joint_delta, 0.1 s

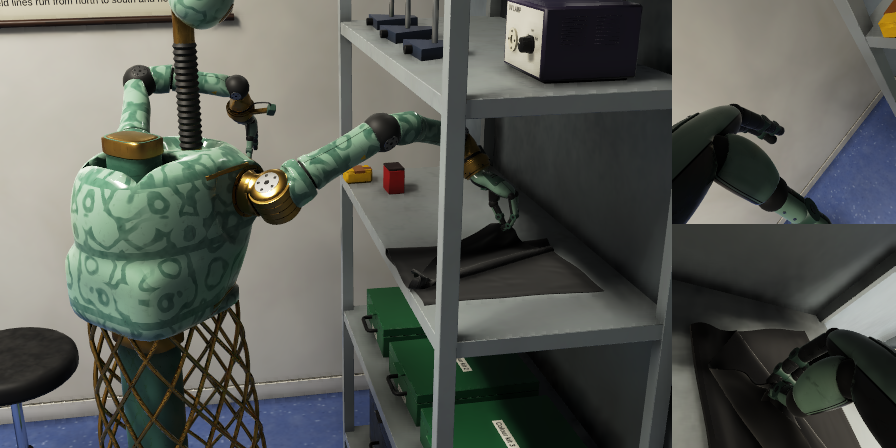R joints 125 30 11 53 109 73 -78, 464 -456 65, 4 -8 -100, -13 -99 8, 0, tips 13 39 102, 19 46 105, 6 45 104. L joints 139 37 51 101 88 77 -90, 459 211 117, 0 0 -100, -82 -57 0, 81, tips 13 10 103, 18 -89 104, 3 -89 105. Torso joints 663. Camera -1054 -1148 665, 76 55 -34, 59 -81 -1

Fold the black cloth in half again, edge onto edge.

R567546440567437425491500t505530479i497474484m498487493 L498499500499500499500500
